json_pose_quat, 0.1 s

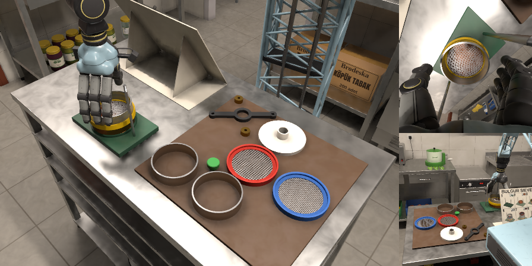R 822 -248 115, 1 -1 -100, 91 41 0, 151, tips 0 -88 176, 30 86 178, 0 86 178, -30 86 178. Base. Camera 1326 393 718, -60 -40 -69, -55 84 -1
{"arm": {"position": [0.822, -0.248, 0.115], "rotation": [0.005, 0.541, 0.841, -0.002], "gripper": 0.151, "thumb": [0.000, -0.088, 0.176], "index": [0.030, 0.086, 0.178], "middle": [0.000, 0.086, 0.178], "ring": [-0.030, 0.086, 0.178]}, "base": [0.000, 0.000, 0.000]}

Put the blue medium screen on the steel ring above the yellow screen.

{"arm": {"position": [0.821, -0.247, 0.163], "rotation": [0.004, 0.541, 0.841, -0.002], "thumb": [0.000, -0.089, 0.176], "ring": [-0.030, 0.085, 0.178]}}
